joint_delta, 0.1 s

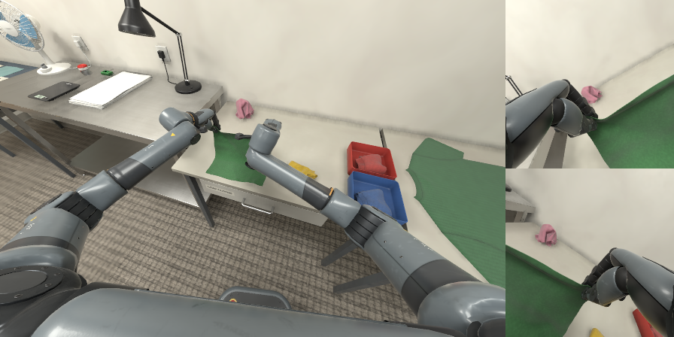R joints 45 16 -52 85 -10 -78 78, 683 2 958, 37 -2 -93, 90 -22 37, 0, tips 16 36 125, 24 50 125, 6 48 125, -14 43 56. L joints 33 51 -35 91 42 -35 31, 727 230 957, 33 -24 -91, -91 18 -37, 0, tips 15 -38 124, 24 -51 125, 6 -50 125, -14 -43 56. Torso joints 672. Base. Head 6 50. Camera 127 8 1422, 64 7 -77, 10 -99 0

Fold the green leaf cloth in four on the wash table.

R491502487461473559526500t503524491i499489496m500491495r500500500 L497463494452467542495500t504477491i499512495m500510494r500500500 B500500500
